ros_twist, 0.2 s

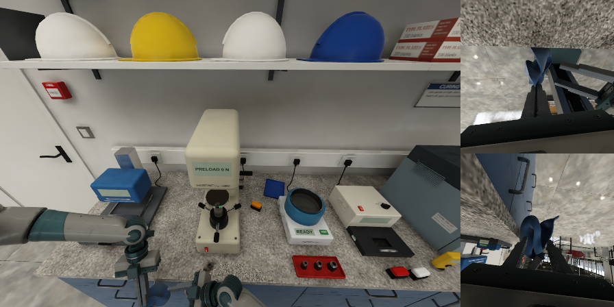R 301 238 883, 0 88 -47, -100 0 1, 52. L 288 312 928, -49 -9 -87, 18 -98 0, 3. Camera 142 5 1659, 83 2 -56, 3 -100 0

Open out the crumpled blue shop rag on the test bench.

right_twist: {linear: {x: -0.005, y: 0.001, z: 0.000}, angular: {x: 0.00, y: 0.00, z: 0.00}}
right_gripper: {position: 0.052}
left_twist: {linear: {x: 0.000, y: 0.002, z: 0.000}, angular: {x: 0.00, y: 0.00, z: 0.00}}
left_gripper: {position: 0.001}
